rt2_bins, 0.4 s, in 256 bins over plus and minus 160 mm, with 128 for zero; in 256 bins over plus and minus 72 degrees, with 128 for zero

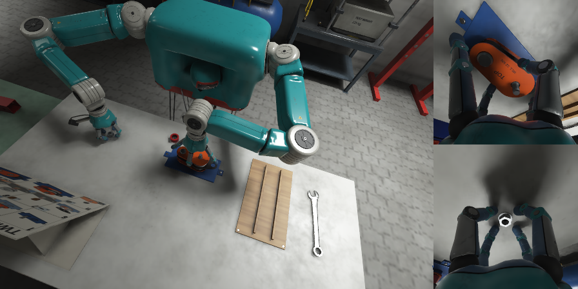R 362 -281 13, 0 0 -100, -100 -3 0, 39, tips 0 -26 123, 26 0 123, 0 26 123, -26 0 123. L 368 77 70, 1 -2 -100, -100 2 -1, 55, tips 0 34 123, 82 0 119, 0 -34 123, -84 0 118. Base. Camera 731 187 703, -57 -6 -82, -29 95 13

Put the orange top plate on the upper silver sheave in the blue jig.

0 128 128 128 128 128 128 213 128 134 128 122 128 128 128 123 128 134 128 128 128 128 146 128 128 128 134 128 142 132 126 128 129 128 108 134 128 128 128 128 128 128
